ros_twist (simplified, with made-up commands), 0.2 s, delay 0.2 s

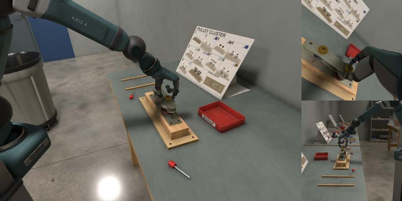R 324 -508 128, 0 1 -100, 43 -90 -1, 17, tips 14 24 125, 16 69 125, 6 44 70. Base. Camera -323 -593 505, 84 20 -51, 19 -98 -7

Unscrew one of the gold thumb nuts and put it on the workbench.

twist: {linear: {x: 0.000, y: 0.000, z: 0.000}, angular: {x: 0.00, y: 0.00, z: 0.00}}
gripper: {position: 0.000}
thumb: {thumb_x: -0.005, thumb_y: 0.014, thumb_z: -0.004}
index: {index_x: 0.002, index_y: -0.015, index_z: -0.004}
middle: {middle_x: 0.000, middle_y: 0.000, middle_z: 0.000}
cmd_vel: {linear: {x: 0.000, y: 0.000}, angular: {z: 0.00}}
